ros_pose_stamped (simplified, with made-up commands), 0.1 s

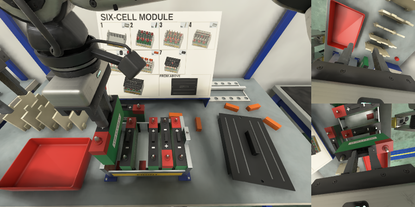R 277 112 214, 0 1 -100, -100 -2 0, 28. L 320 342 217, 0 0 -100, 99 15 0, 50. Base. Head 0 49. Camera 119 0 432, 66 0 -75, 0 -100 0
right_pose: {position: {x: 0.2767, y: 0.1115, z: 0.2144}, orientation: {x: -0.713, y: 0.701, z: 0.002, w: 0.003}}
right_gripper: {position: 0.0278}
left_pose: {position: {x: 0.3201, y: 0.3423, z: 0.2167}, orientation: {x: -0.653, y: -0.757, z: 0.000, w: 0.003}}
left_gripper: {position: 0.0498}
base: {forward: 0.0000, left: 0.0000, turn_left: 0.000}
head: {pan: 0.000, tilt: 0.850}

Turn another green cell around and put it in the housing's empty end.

right_pose: {position: {x: 0.2770, y: 0.1116, z: 0.1921}, orientation: {x: -0.712, y: 0.703, z: 0.001, w: 0.002}}
right_gripper: {position: 0.0000}
left_pose: {position: {x: 0.3197, y: 0.3423, z: 0.2169}, orientation: {x: -0.653, y: -0.757, z: 0.000, w: 0.003}}
